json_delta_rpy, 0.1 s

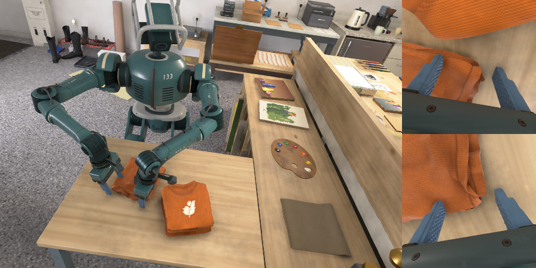R 501 -89 26, -8 21 -97, 95 -28 -14, 70. L 545 43 23, -15 -5 -99, 95 -28 -13, 71. Base. Camera 1148 157 802, -79 6 -61, -1 99 12

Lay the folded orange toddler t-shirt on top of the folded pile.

{"right": {"position": {"x": 0.0, "y": 0.0, "z": -2.0}}, "left": {"position": {"x": -0.9, "y": 0.3, "z": -2.0}}}
